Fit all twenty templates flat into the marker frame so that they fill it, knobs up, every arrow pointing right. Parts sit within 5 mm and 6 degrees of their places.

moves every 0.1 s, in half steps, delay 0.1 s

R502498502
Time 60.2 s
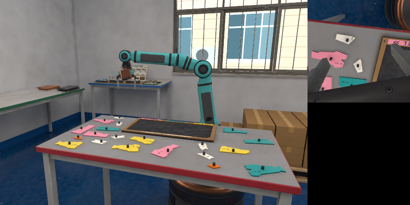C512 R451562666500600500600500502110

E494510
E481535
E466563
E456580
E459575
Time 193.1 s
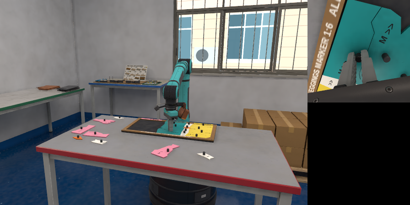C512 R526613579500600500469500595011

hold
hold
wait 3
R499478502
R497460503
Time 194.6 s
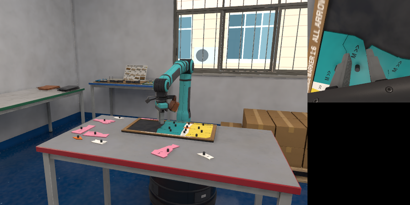C512 R510604593501600500473500596028

R370492619501512502500
R370494621501512502500
R369496621502512502500
R369498622502514502500
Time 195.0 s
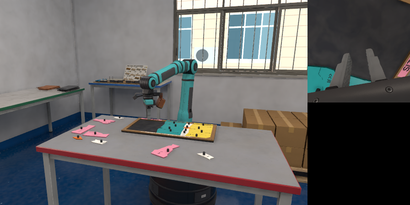C512 R489602611501600500480501598028

R370500620502514502500
R370502620502514502500
R371504620502512502500
R372508621502512502500
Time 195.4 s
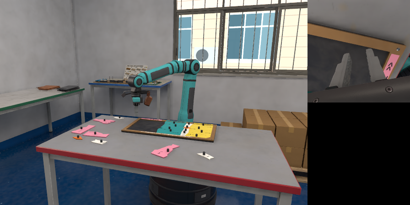C512 R469602630501600499487501599028

R376510615502512502500
R385512608504512502500
R402514591504510502500
R423516571
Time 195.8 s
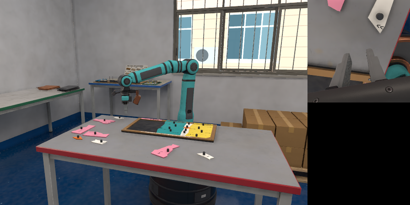C512 R449604648501600499494501600028

R450516550502504502500
R471514531
hold
R496502506
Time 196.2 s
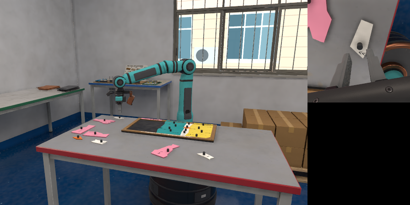C512 R438607658500600500497500600028

R498500502500502500500
hold
hold
hold
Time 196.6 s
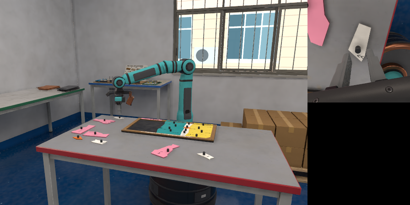C512 R437607659500600500498500600028

hold
hold
R506496500
hold
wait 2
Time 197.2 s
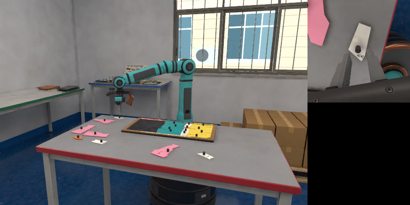C512 R438607658500600500498500600028

hold
R502520500
R500540500
R500548500
R500538500
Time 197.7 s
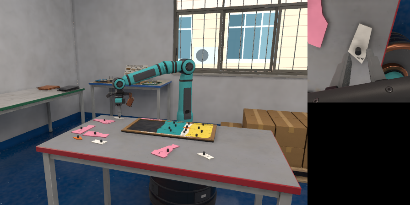C512 R438611658500600500498500600028

R502522500
hold
hold
hold
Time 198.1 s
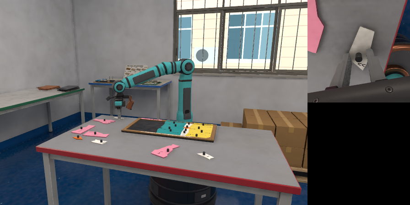C512 R437615658500600500498500600028

hold
R502496502500500500472
hold
hold
hold
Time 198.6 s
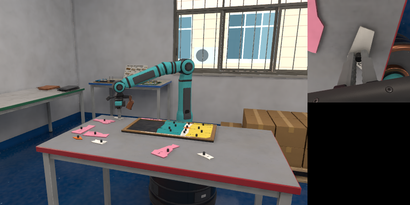C512 R437615658501600500498500600011

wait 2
R502468500
R504442500
R514434496500504502500
R528450489500512500500
R561466471500530500500
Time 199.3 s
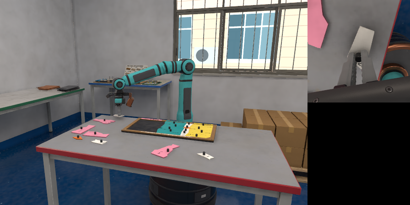C512 R438609658500600500498500600011

R594472454500546500500
R626476439500560500500
R642478433500568500500
R647486429498572500500
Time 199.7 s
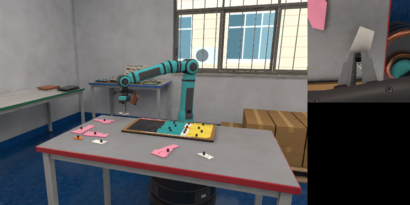C512 R450604652500600501519499598011

R649490427498574501500
R652496427497574499500
R652498427497574499500
R649502428499574498500
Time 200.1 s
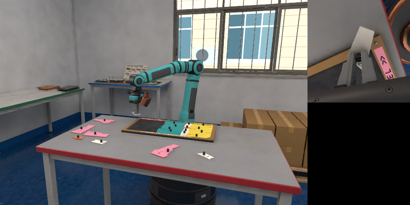C512 R473602640499600501556500583011

R648504428499574498500
R642508431499572499500
R632510436497566498500
R611512447497556498500
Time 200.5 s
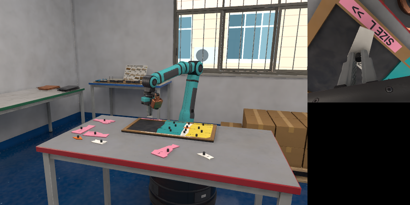C512 R497603628499600501585500553011

R589512458496544498500
R562514471498530499500
R537514483498518499500
R519512493
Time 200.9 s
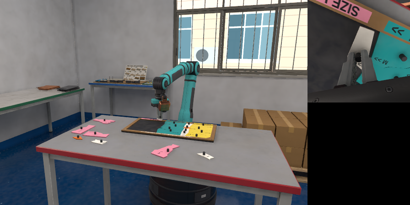C512 R512605621500600501596500529011

R507508498
hold
hold
hold
